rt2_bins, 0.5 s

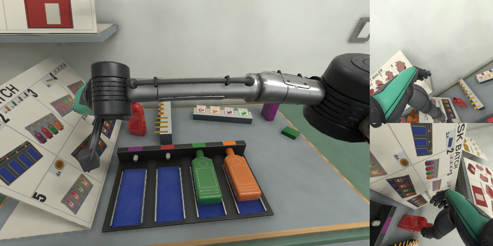R 534 139 182, 69 -16 -71, 31 94 10, 67, tips 15 6 124, 21 88 125, 4 88 125, -12 88 121, -27 88 110. L 560 80 483, 22 0 -98, -98 0 -22, 96, tips 15 12 123, 21 -106 124, 4 -106 125, -13 -107 122, -28 -104 102. Base. Head -6 29. Camera 152 -9 428, 80 -9 -60, -10 -99 1

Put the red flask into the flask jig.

0 140 131 137 98 89 126 78 128 128 128 128 128 128 128 128 128 128 128 128 128 128 128 128 128 128 128 128 128 0 128 128 128 128 128 128 128 128 128 128 128 128 128 128 128 128 128 128 128 128
